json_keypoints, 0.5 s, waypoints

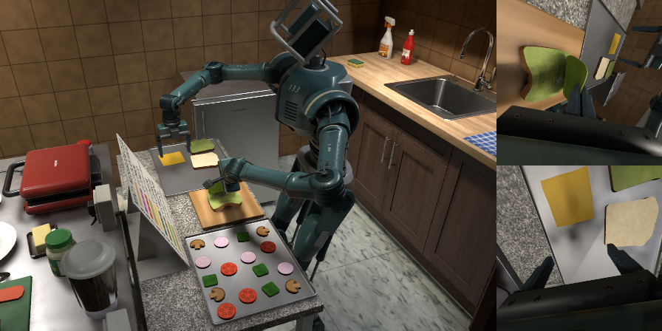R 532 -151 92, 0 0 -100, -99 -15 0, 100. L 391 124 109, 8 -76 -64, 6 -64 77, 2. Base. Camera 601 1332 915, -21 -83 -52, -97 24 0
{"right": {"points": [532.7, -150.4, 211.9, 592.0, -141.7, 91.7, 472.9, -159.4, 92.0]}, "left": {"points": [381.4, 215.2, 185.7, 391.7, 116.6, 117.2, 390.4, 130.5, 100.5]}, "base": [0.0, 0.0, 0.000]}

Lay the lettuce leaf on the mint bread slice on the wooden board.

{"right": {"points": [532.7, -150.5, 211.9, 592.0, -141.8, 91.7, 472.9, -159.5, 92.0]}, "left": {"points": [377.4, 243.9, 150.7, 387.5, 146.0, 81.4, 386.3, 158.7, 66.1]}, "base": [-0.1, 0.2, 0.000]}
